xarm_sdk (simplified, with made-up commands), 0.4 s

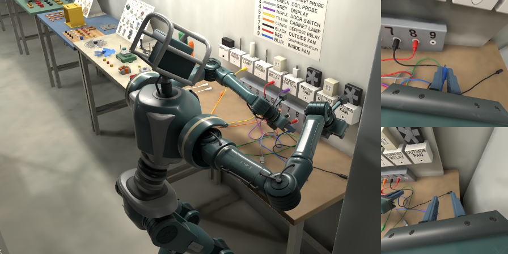R 475 -379 249, 69 15 -71, 22 -98 0, 30. L 547 -104 100, 71 -15 -69, -20 -98 0, 12. Base. Camera -543 -1132 1021, 43 73 -53, 85 -52 -4
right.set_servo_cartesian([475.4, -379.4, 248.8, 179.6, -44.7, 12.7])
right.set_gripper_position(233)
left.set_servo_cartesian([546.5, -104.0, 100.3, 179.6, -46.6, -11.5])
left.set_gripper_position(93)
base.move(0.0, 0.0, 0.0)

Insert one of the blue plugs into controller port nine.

right.set_servo_cartesian([475.6, -379.3, 248.6, 179.6, -44.6, 12.7])
left.set_servo_cartesian([608.1, -77.5, 77.3, 179.8, -46.3, 0.6])
left.set_gripper_position(0)
